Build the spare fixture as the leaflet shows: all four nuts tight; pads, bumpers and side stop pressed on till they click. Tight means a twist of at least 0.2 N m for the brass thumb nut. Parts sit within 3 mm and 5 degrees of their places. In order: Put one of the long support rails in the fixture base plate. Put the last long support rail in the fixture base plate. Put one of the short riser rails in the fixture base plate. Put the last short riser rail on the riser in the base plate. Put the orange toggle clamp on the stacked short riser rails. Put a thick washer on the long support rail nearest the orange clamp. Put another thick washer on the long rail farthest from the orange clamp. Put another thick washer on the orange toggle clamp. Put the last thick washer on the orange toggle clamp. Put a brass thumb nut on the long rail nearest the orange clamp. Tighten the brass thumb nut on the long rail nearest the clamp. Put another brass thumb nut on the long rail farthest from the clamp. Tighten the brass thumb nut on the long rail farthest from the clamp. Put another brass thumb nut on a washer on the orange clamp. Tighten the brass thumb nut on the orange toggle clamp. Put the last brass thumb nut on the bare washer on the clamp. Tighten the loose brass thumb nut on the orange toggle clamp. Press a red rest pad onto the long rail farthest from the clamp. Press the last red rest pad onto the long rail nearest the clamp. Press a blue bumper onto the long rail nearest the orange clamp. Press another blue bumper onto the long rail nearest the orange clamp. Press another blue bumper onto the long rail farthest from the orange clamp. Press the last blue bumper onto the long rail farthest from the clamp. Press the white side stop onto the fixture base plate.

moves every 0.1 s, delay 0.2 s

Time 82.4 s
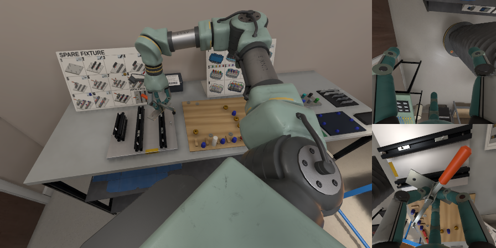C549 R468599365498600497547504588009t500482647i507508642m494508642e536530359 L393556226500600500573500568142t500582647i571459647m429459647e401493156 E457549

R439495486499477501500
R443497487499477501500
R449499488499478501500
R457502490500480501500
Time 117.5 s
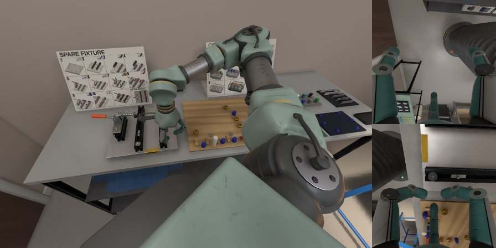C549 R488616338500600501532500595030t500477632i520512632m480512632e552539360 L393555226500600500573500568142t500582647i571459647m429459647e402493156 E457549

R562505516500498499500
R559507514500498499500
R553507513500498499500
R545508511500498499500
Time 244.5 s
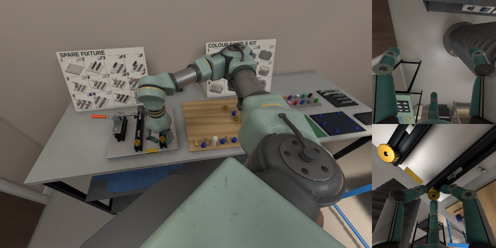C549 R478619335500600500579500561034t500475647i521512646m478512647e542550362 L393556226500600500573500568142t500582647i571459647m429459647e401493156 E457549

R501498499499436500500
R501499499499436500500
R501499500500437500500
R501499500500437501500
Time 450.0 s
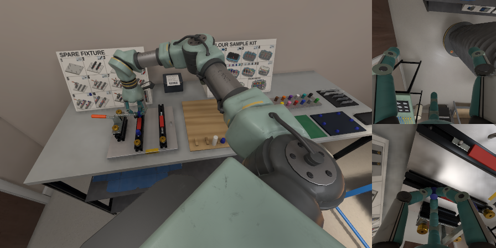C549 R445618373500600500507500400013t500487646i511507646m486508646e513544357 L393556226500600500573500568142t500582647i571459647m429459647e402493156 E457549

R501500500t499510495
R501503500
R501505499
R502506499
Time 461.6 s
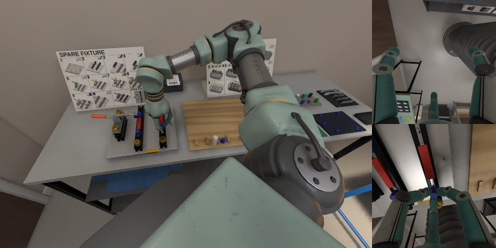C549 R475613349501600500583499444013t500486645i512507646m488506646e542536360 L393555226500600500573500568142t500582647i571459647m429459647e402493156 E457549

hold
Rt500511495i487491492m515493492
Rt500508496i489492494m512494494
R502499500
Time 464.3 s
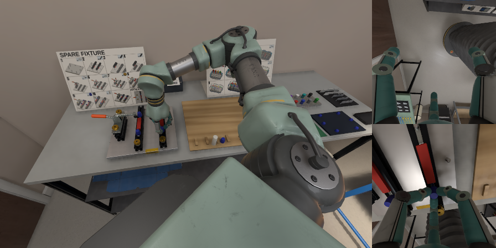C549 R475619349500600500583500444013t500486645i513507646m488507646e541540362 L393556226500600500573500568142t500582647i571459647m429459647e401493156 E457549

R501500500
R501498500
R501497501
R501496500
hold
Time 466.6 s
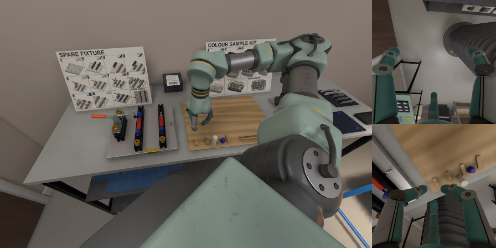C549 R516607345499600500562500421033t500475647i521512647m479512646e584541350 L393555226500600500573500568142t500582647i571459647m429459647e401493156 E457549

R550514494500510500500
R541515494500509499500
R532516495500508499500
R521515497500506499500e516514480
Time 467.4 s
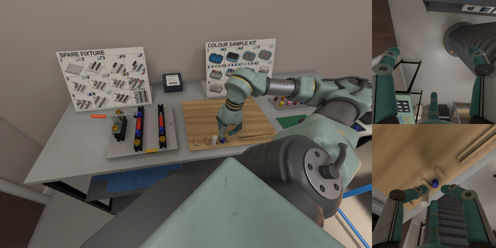C549 R543618342500600500543500410034t500475647i521512647m478512646e611559325 L393555226500600500573500568142t500582647i571459647m429459647e401493156 E457549

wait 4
R499499499
hold
hold
hold
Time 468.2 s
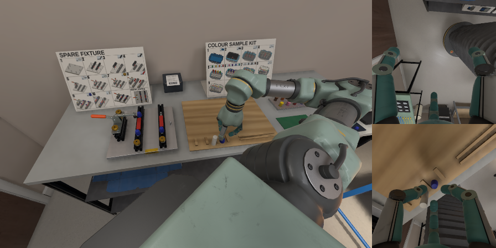C549 R543619342500600500543500410034t500475647i521512647m478512646e612559325 L393556226500600500573500568142t500582647i571459647m429459647e401493156 E457549

R501504499
R502510499
R503516499
R502518499
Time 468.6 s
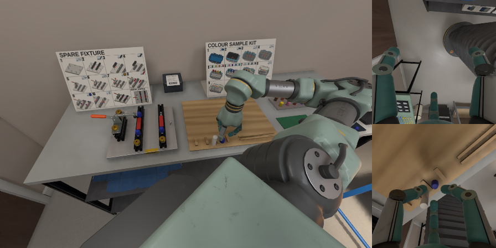C549 R543621342500600500543500410034t500475647i521512647m478512646e612559325 L393556226500600500573500568142t500582647i571459647m429459647e401493156 E457549

R501517499e497493504
R500513499
R500508498
R500505499
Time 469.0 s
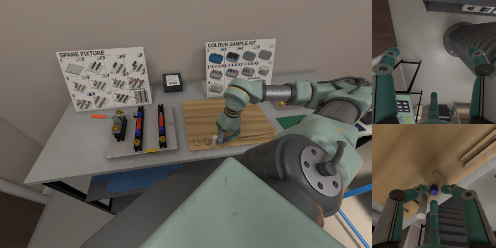C549 R544627342500600500543500410034t500475647i521512647m478512646e612559325 L393556226500600500573500568142t500582647i571459647m429459647e401493156 E457549

hold
hold
hold
Rt500505500i497498500m503498500
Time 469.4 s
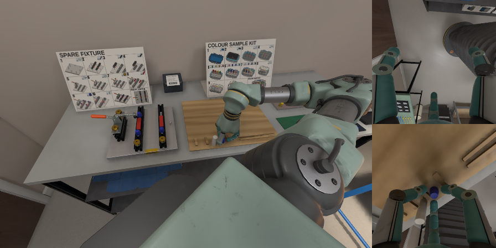C549 R544629342500600500543500410033t500475647i521512647m478512646e611558326 L393556226500600500573500568142t500582647i571459647m429459647e401493156 E457549

Ri496497500m504498500
Rt500505500i496497500
Rt500505500i496497500m504498500
Rt500505500i496498500m504498500
Rt500505500i495498500m504498500
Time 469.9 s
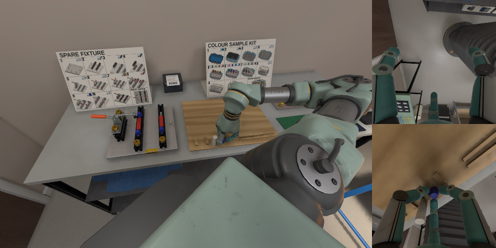C549 R544629342500600500543500410023t500482647i517509647m482510646e611558326 L393556226500600500573500568142t500582647i571459647m429459647e401493156 E457549

Rt500505500i495498500m504498500
Ri498499500m504498500
Rt500504498i495497497m505497498
Rt500509494i488493492m511493493
Rt500513492i483490489m516491489
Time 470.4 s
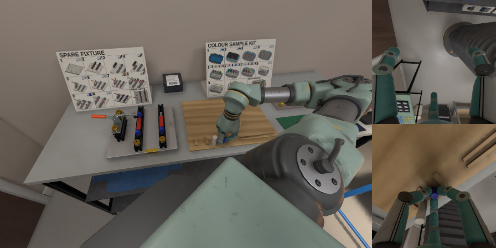C549 R544629342500600500543500410015t500486648i514508647m486509647e611558326 L393556226500600500573500568142t500582647i571459647m429459647e401493156 E457549

Rt500510495i487492493m513493493
hold
hold
R500498499m512493493
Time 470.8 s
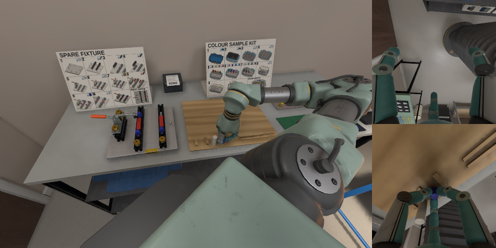C549 R544629342500600500543500410013t500487646i513507646m487508646e611558326 L393556226500600500573500568142t500582647i571459647m429459647e401493156 E457549

R500496499
R500493499
R500488499
R500484498
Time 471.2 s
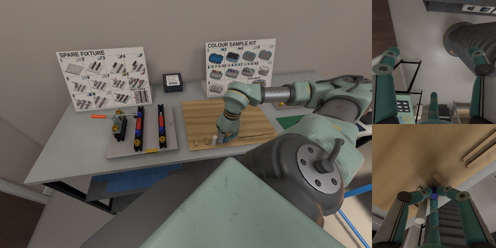C549 R544628342500600500543500410013t500487646i513507646m487508646e611558326 L393556226500600500573500568142t500582647i571459647m429459647e401493156 E457549

R500481498
R501480498
R501483499
R501487500
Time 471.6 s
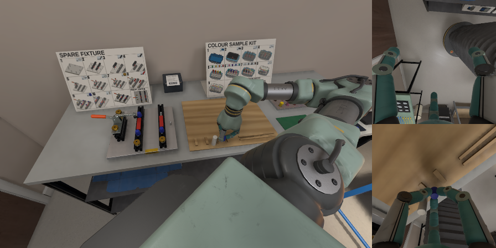C549 R544622342500600500543500410013t500487646i513507646m487508646e612557325 L393556226500600500573500568142t500582647i571459647m429459647e401493156 E457549

R500492500
hold
hold
hold
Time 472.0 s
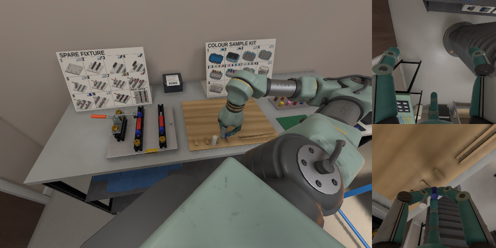C549 R544619342500600500543500410013t500487646i513507646m487508646e612557325 L393556226500600500573500568142t500582647i571459647m429459647e401493156 E457549

R494492502500501500500
R487485505500502500500
R474482512500503500500
R462483518500504499500
R451486523500504500500
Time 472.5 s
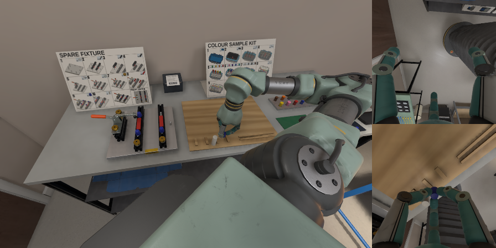C549 R541616343500600500541500409013t500487646i513507646m487508646e608555330 L393556226500600500573500568142t500582647i571459647m429459647e401493156 E457549

R444489526500504500500
R441492527500504500500
R440494528500504500500
R441495528501504501500e440482531
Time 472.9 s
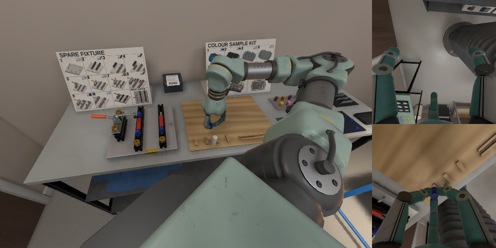C549 R526612351500600499537499407013t500487646i513507646m487508646e595548342 L393556226500600500573500568142t500582647i571459647m429459647e401493156 E457549

R441497528501504501500t500511495i486493492m513492493
R441498528501504501500t500512494i484491491m514491492
R440499528500504500500i483491490m515491491
R443500527500503501500t500514492i482489488m517490489
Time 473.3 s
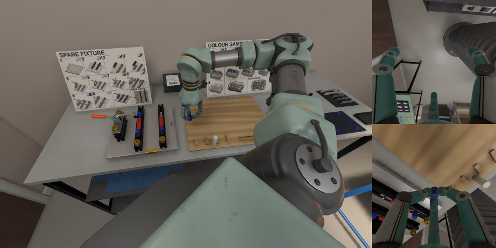C549 R504610362501600500532499405013t500487646i513507646m487508646e573541355 L393556226500600500573500568142t500582647i571459647m429459647e401493156 E457549

R448501525500503501500
R457503521501503501500i483490489
R464504517501503500500
R474505512501503500500
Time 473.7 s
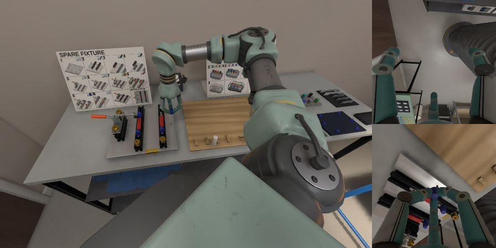C549 R481611373500600499528499404012t500487646i512507646m487507646e547540361 L393556226500600500573500568142t500582647i571459647m429459647e402493156 E457549

R482506507
R491504503
hold
R500499500
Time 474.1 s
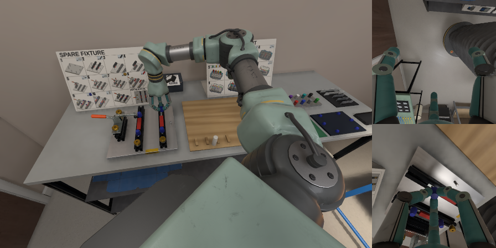C549 R471614377501600499525499403012t500488646i512507646m487507646e538542361 L393556226500600500573500568142t500582647i571459647m429459647e402493156 E457549

hold
hold
R501501499
R502503499501501501500
R502505499
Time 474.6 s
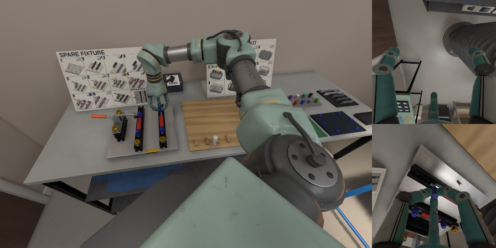C549 R470614378501600500525499403012t500488646i512507646m487507646e538542361 L393556226500600500573500568142t500582647i571459647m429459647e402493156 E457549

R502506500
R501506499
R500505499
R500503499
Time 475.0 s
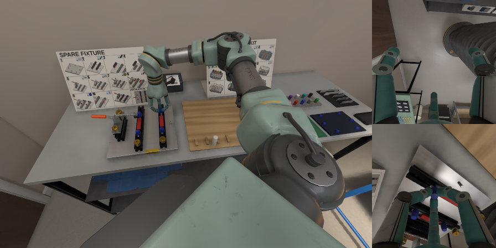C549 R471616378500600500524500403012t500488646i512507646m487507646e539543361 L393556226500600500573500568142t500582647i571459647m429459647e402493156 E457549

hold
hold
hold
R501502499t500513493i483489489m518490489
R501505499
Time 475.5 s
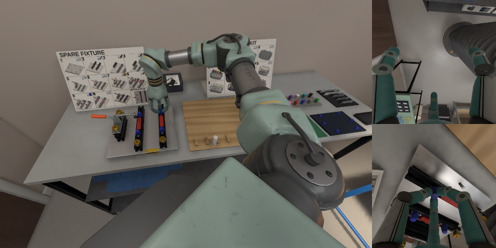C549 R470618378500600500524500403012t500488646i512508646m487508646e538544361 L393556226500600500573500568142t500582647i571459647m429459647e402493156 E457549

R501506499
R501504499
R501504499
hold
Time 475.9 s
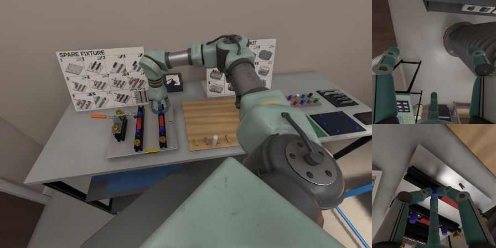C549 R470619378500600500524501403012t500487646i513507646m487507645e538545362 L393556226500600500573500568142t500582647i571459647m429459647e401493156 E457549

hold
R501502500
R501499500
R501497500
R501496499
hold
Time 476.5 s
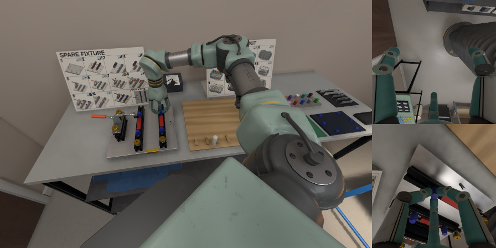C549 R470619378500600500524500403012t500487646i513507646m487507645e538545362 L393556226500600500573500568142t500582647i571459647m429459647e401493156 E457549

hold
Rt500510495i487491492m513493493
R501496499500499500500t500504499i495497498m505497498
R505491496t500499500i501500500m499500500
R511485493t500498500i502501500m498501500
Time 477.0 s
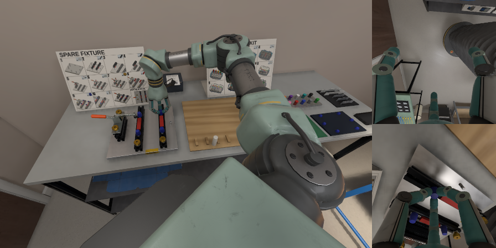C549 R471619377500600500524500403012t500487646i512507646m487508646e539545361 L393556226500600500573500568142t500582647i571459647m429459647e402493155 E457549

R523482486500499500500t500497499i503502500m498502499
R534484479499498500500t500502499i500501500m501500500
R543487473499497500500t500493500i506503500m494504500
R549490470t500491500i507504500
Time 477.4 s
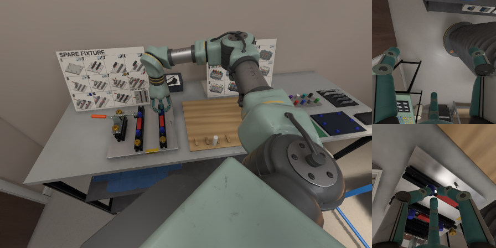C549 R476614374500600500525500403018t500484646i515508646m485509646e547542361 L393556226500600500573500568142t500582647i571459647m429459647e402493155 E457549

R553493468500497500500m494503501e552497489
R554495467
R554497465500497499500
R554498465
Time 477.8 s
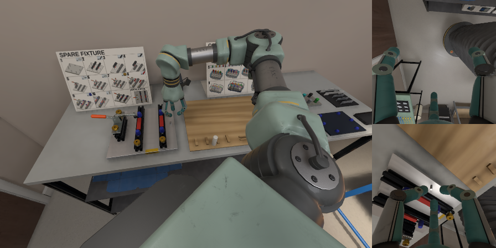C549 R491611365499600500528500404031t500476646i520511646m480512646e561541359 L393556226500600500573500568142t500582647i571459647m429459647e401493156 E457549

R553499466499497499500
R552501467499497500500t500500501
R548502469
R544503472500498500500
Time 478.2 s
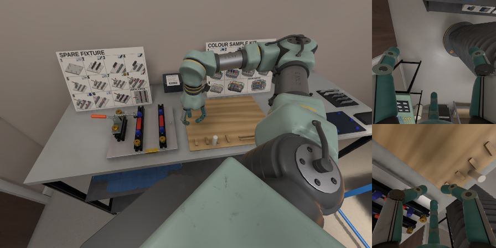C549 R510610353500600500531500405033t500475646i521512646m479512647e581543351 L393556226500600500573500568142t500582647i571459647m429459647e401493156 E457549

R537503476500498499500
R530504481500498499500
R522505485499498499500
R515506489
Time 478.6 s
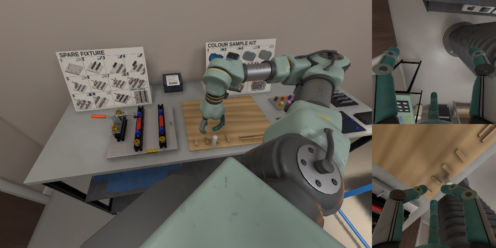C549 R528612342499600500534501406033t500475647i522512646m479512647e600550339 L393556226500600500573500568142t500582647i571459647m429459647e401493156 E457549

R508504494500499500500
hold
R501499499
hold
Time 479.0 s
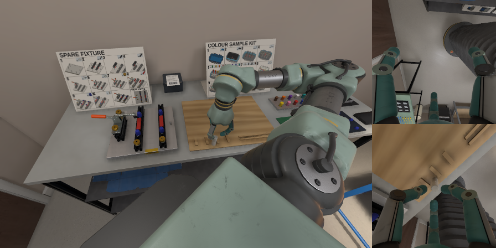C549 R533614339500600500536500407033t500475647i522512646m479512647e604552335 L393556226500600500573500568142t500582647i571459647m429459647e401493156 E457549

hold
R501505499
R501512499
R502519499
R501521499
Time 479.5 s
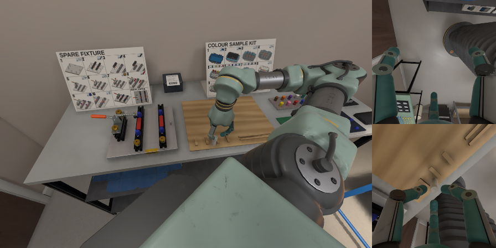C549 R533616339500600500536500407033t500475647i522512646m479512647e604552335 L393556226500600500573500568142t500582647i571459647m429459647e401493156 E457549

R501519499
R501515499500500500500
R501510499
R500505499
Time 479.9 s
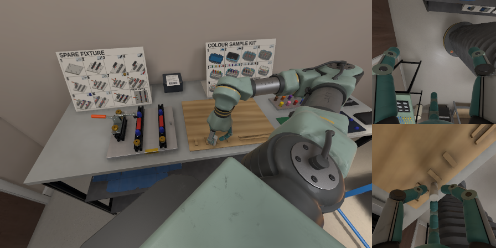C549 R534623339500600500536500407033t500475647i522512646m479512647e603553335 L393556226500600500573500568142t500582647i571459647m429459647e401493156 E457549

R500502499
hold
hold
Rt500505500i497498501m504498500
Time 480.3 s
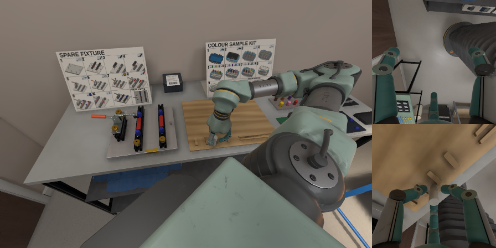C549 R534625339500600500536500407033t500475647i522512646m479512647e603553336 L393556226500600500573500568142t500582647i571459647m429459647e401493156 E457549

Rt500506500m505498500
Rt500506500i496498500m505498500
Rt500506500i494497500m505497500
Rt500506500m505497500
Rt500506500i495497500m505497500
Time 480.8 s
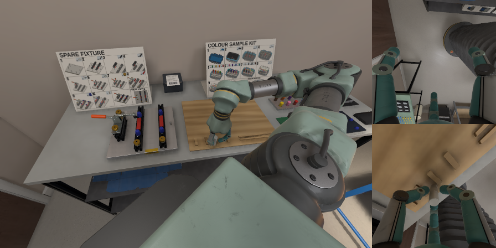C549 R534625339500600500536500407024t500481647i519511647m483510647e603553336 L393556226500600500573500568142t500582647i571459647m429459647e401493156 E457549

Rt500502499i498499499m502499499
Rt500507496i491495495m508495495
Rt500512493i484491490m515491490
Rt500516491i480488487m520488487
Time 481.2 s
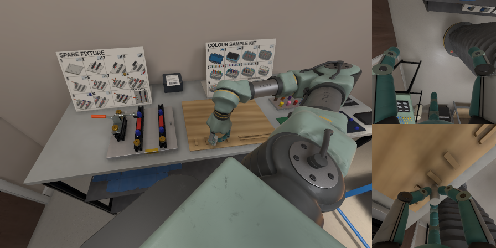C549 R534625339500600500536500407017t500485648i515509648m486509648e603553336 L393556226500600500573500568142t500582647i571459647m429459647e401493156 E457549

Rt500511495i486492493m513492493
R500496499t500510495m513492493
R500493499
R501488499i486492492
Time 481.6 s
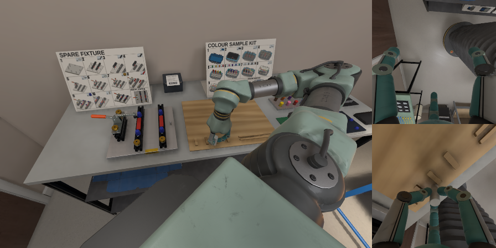C549 R534625339500600500536500407014t500487646i514508646m487508646e603553336 L393556226500600500573500568142t500582647i571459647m429459647e401493156 E457549

R501484499
R501481499
R501480499
R501482499
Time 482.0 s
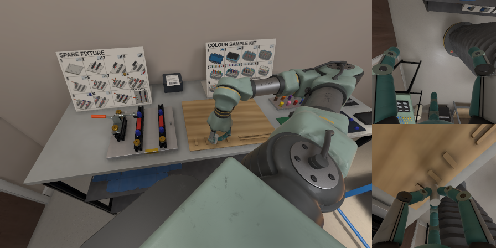C549 R534622339500600500536500407015t500486646i514508647m486508646e603553335 L393556226500600500573500568142t500582647i571459647m429459647e401493156 E457549

R500486499
hold
R500496499
hold
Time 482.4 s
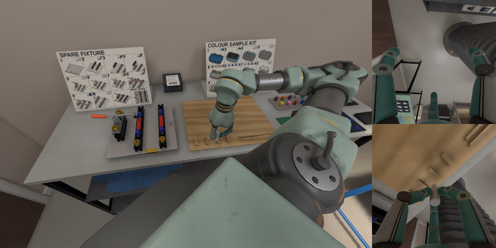C549 R534615339500600500536500407015t500486646i514508646m486508646e604552335 L393556226500600500573500568142t500582647i571459647m429459647e401493156 E457549

hold
R493495503500498500500
R484491508500495500500
R471489515500493500500
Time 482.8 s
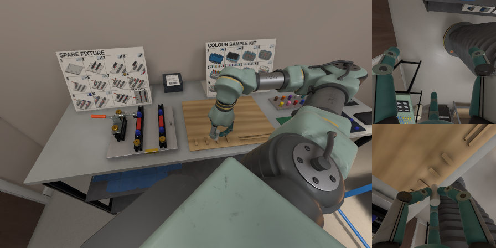C549 R533615339500600500536500407015t500486646i514508646m486508646e603552335 L393556226500600500573500568142t500582647i571459647m429459647e401493156 E457549

R461491520500492500500e459481533 Le499500502
R451493525500492500500
R445494528500491500500
R443496529500491500500
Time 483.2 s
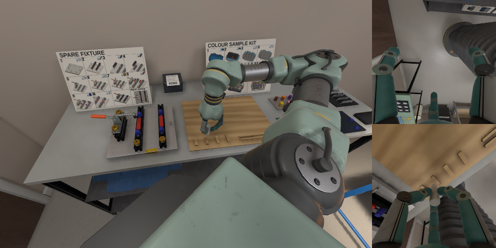C549 R520612346500600500545500411015t500486646i514508646m486508646e590546346 L393556226500600500573500568142t500582647i571459647m429459647e401493156 E457549

R443498528500491500500
R446500527501491501500t500512494i485491491m516491491
R450501524501491501500t500513493i483490490m517490490
R458502520501492501500t500515492i481489488m519489488
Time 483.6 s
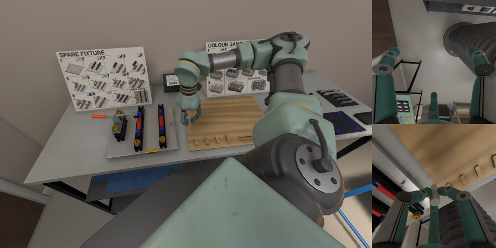C549 R499611357501600499555499417014t500486646i514508646m487508646e569541356 L393556226500600500573500568142t500582647i571459647m429459647e401493156 E457549

R465503517501493501500
R475505512500495501500t500513494i483489490m517490490
R483506508500496501500t500510496i487492493m513492493
R492504504t500510495
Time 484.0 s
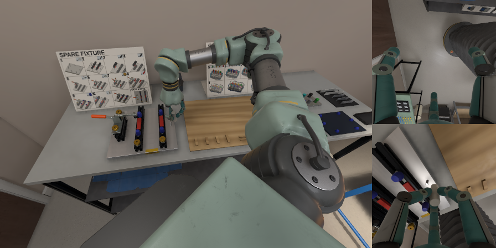C549 R486613364500600499563499422014t500487646i514508646m487508646e555541360 L393556226500600500573500568142t500582647i571459647m429459647e401493156 E457549

R497501501501498500500
hold
R501499499
hold
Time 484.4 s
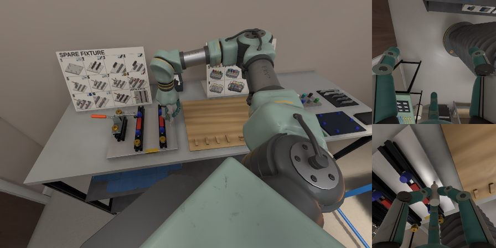C549 R483614365500600500565500424015t500486646i514508646m486508646e552541360 L393556226500600500573500568142t500582647i571459647m429459647e401493156 E457549

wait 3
R502498499
hold
hold
R501499500
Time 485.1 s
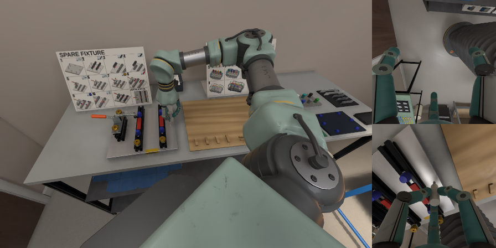C549 R483614365500600500565500424015t500486646i514508646m486508646e552541360 L393556226500600500573500568142t500582647i571459647m429459647e401493156 E457549

hold
hold
R500501499
R500503499
R500506499
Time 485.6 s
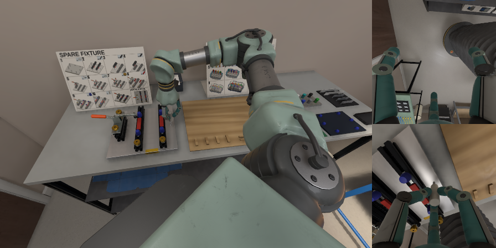C549 R483614365500600500565500424015t500486646i514508646m486508646e552541360 L393556226500600500573500568142t500582647i571459647m429459647e401493156 E457549

R500507499e496502501
R501507499e496502501
R501506499t500511494i486491492m515492492e498500500
R501507499t500513494i484490491m516491491e499502500
